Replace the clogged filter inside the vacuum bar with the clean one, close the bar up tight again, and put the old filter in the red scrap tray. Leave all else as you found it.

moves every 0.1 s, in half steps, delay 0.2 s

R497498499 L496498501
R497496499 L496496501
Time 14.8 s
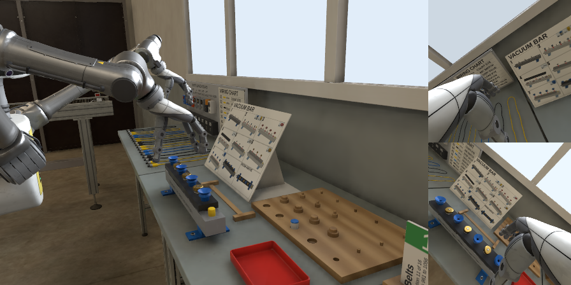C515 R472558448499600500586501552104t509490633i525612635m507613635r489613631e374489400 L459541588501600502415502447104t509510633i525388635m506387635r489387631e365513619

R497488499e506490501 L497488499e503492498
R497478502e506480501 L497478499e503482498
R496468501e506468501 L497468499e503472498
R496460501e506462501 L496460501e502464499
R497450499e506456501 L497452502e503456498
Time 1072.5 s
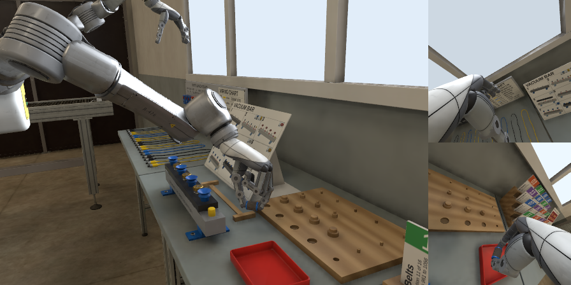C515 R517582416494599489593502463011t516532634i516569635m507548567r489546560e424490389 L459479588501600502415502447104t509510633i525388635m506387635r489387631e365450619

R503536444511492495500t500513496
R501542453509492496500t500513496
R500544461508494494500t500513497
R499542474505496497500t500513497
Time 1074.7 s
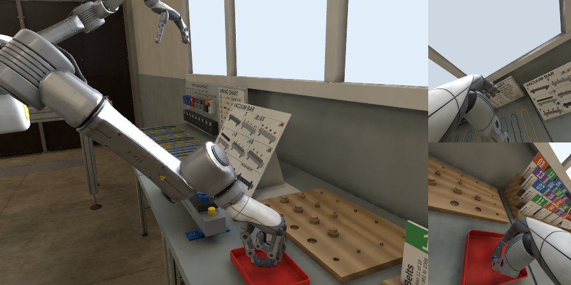C515 R519604399499600500596501473011t515532634i516569635m507548567r489546560e422502387 L459479588501600502415502447104t509510633i525388635m506387635r489387631e365450619

R498504501t499513496
R498504501t499513496
R497504502t499513496
R496504501t499513496
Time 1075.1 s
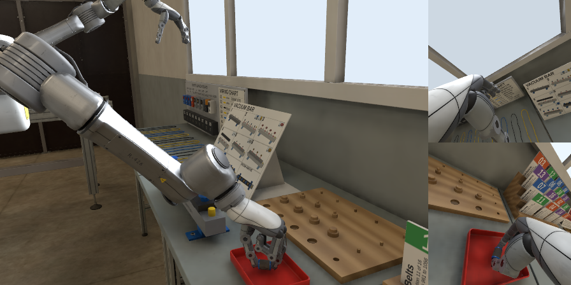C515 R519605399499600501596501473011t516532634i516569635m507548567r489546560e422503387 L459479588501600502415502447104t509510633i525388635m506387635r489387631e365450619

R496504501t499513496
Rt499513496
R496496501t499513496
Rt499513496
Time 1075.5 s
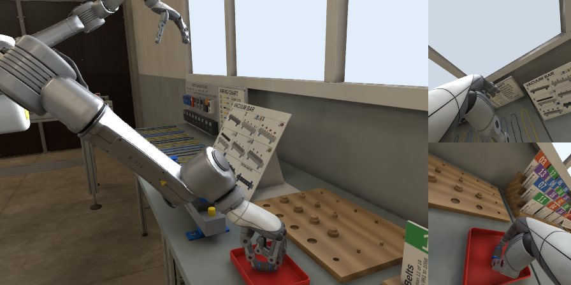C515 R519606399499600500596501473011t516532633i516569635m507548567r489546560e422504387 L459479588501600502415502447104t509510633i525388635m506387635r489387631e365450619

Rt499513497
R497498499t499513497
Rt499513496
Rt499514496
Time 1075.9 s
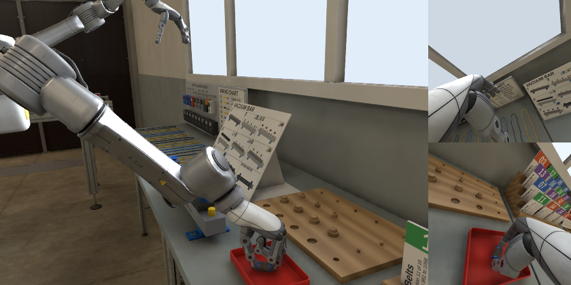C515 R519606399499600500596501473011t515532634i516569635m507548567r489546560e422504387 L459479588501600502415502447104t509510633i525388635m506387635r489387631e365450619

Rt499513497
Rt499506499i501494499
Rt500499500i500500501
Ri500501500
Rt500499500
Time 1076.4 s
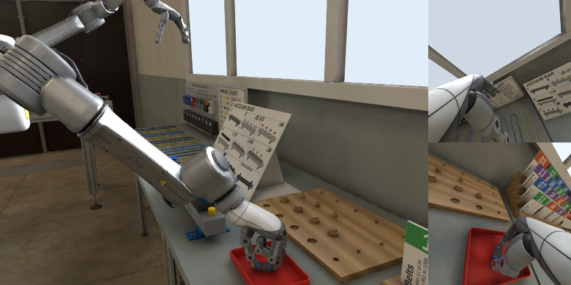C515 R519606398499600500596501473012t515531634i516570635m507548567r489546560e422504387 L459479588501600502415502447104t509510633i525388635m506387635r489387631e365450619

Ri500501499
Rt500499500i500501500
Rt499495500i500506500m500500501r500499501
Rt499491500i500508500m500499506r500498505
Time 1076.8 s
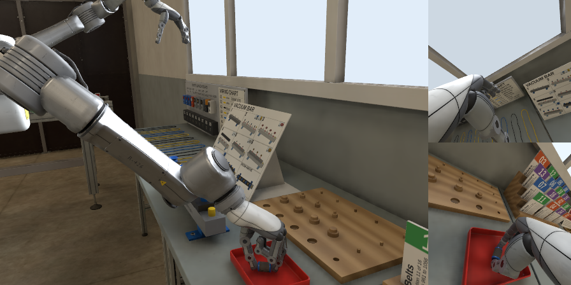C515 R519606398499600500596501473014t515529634i516571635m507548567r489546560e422504387 L459479588501600502415502447104t509510633i525388635m506387635r489387631e365450619

Rt499493500i500507500r500499506
Ri500504500m500500506r500499506
Rm500500507r500499506
Rr500499505
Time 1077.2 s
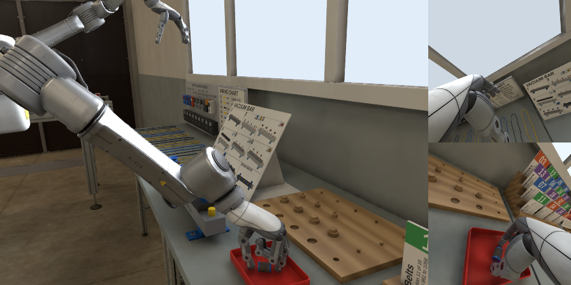C515 R519606398499600500596501473025t514522634i516579635m507547573r489545565e422504387 L459479588501600502415502447104t509510633i525388635m506387635r489387631e365450619

Rm500500504
Rm500500502
hold
hold
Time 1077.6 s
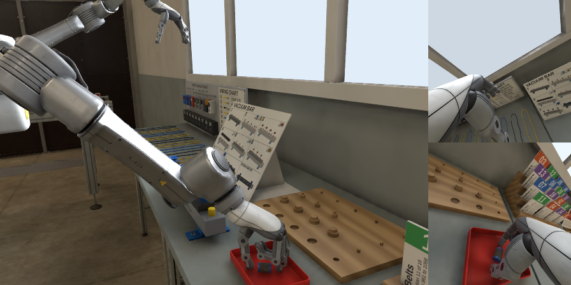C515 R519606398499600500596501473026t514521634i516580635m507547580r489544571e422504387 L459479588501600502415502447104t509510633i525388635m506387635r489387631e365450619

R496490501
R497484499
R497474499
R498464501
R498456501
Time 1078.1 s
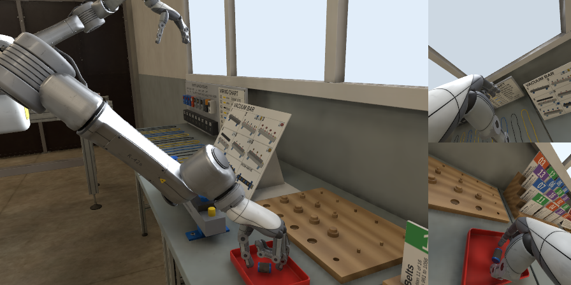C515 R519604398499600500596501473026t514521634i516580635m507547580r489544571e422502387 L459479588501600502415502447104t509510633i525388635m506387635r489387631e365450619

R496456501
R496456501
R497462502
R498470501
